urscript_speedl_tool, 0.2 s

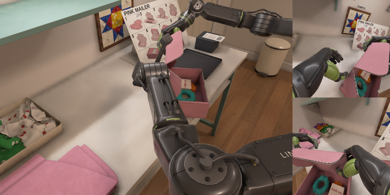R 99 417 809, -4 69 -72, -99 6 12, 26, tips 15 26 124, 21 67 125, 4 68 125, -13 67 122, -27 65 109. L 34 417 621, 47 66 59, 81 -6 -58, 44, tips 17 -18 125, 21 -77 125, 4 -77 125, -12 -77 121, -27 -79 110. Base. Camera 596, 0 64 77, 100 0 0

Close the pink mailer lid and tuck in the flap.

speedl(in_tool([0.000, 0.000, 0.000, 0.00, 0.00, 0.00]), a=5) # right
rq_move(227) # right
set_thumb([0.000, 0.000, 0.000]) # right
set_index([0.000, -0.005, 0.001]) # right
set_middle([0.000, -0.005, 0.003]) # right
set_ring([-0.001, 0.005, 0.003]) # right
set_little([0.000, 0.000, 0.000]) # right
speedl(in_tool([0.000, 0.000, 0.000, 0.00, 0.00, 0.00]), a=5) # left
rq_move(134) # left
set_thumb([-0.003, 0.006, 0.000]) # left
set_index([0.000, -0.005, 0.002]) # left
set_middle([0.000, -0.006, 0.004]) # left
set_ring([0.000, -0.005, 0.000]) # left
set_little([0.000, -0.005, 0.000]) # left
set_base([0.000, 0.000, 0.00])
